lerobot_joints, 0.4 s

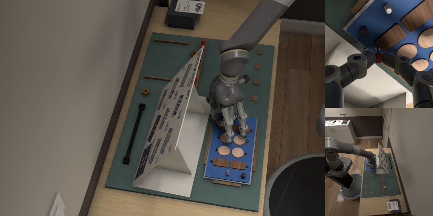R joints 23 30 52 125 -37 36 -114, 467 212 71, 4 19 -98, -88 47 6, 8, tips 0 -17 175, 30 96 176, 0 14 178, -30 95 176. Torso joints 730. Base. Camera 86 1221 1487, 32 -53 -78, -88 -47 -4
{"j1.pos": 22.9, "j2.pos": 30.2, "j3.pos": 51.5, "j4.pos": 125.1, "j5.pos": -36.7, "j6.pos": 36.0, "j7.pos": -114.4, "grip.pos": 5, "thumb_x.pos": 0.0, "thumb_y.pos": -17.5, "thumb_z.pos": 175.4, "index_x.pos": 30.3, "index_y.pos": 95.7, "index_z.pos": 176.1, "middle_x.pos": 0.0, "middle_y.pos": 13.5, "middle_z.pos": 178.0, "ring_x.pos": -30.3, "ring_y.pos": 94.8, "ring_z.pos": 176.2, "t1.pos": 729.8, "forward.pos": 0.0, "left.pos": 0.0, "turn_left.pos": 0.0}

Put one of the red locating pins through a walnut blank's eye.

{"j1.pos": 22.1, "j2.pos": 30.7, "j3.pos": 50.7, "j4.pos": 125.1, "j5.pos": -37.2, "j6.pos": 35.4, "j7.pos": -113.7, "grip.pos": 0, "thumb_x.pos": 0.0, "thumb_y.pos": -10.8, "thumb_z.pos": 172.7, "index_x.pos": 30.3, "index_y.pos": 94.7, "index_z.pos": 176.1, "middle_x.pos": 0.0, "middle_y.pos": 4.6, "middle_z.pos": 175.0, "ring_x.pos": -30.3, "ring_y.pos": 94.5, "ring_z.pos": 176.3, "t1.pos": 729.7, "forward.pos": -0.1, "left.pos": 0.0, "turn_left.pos": 0.0}
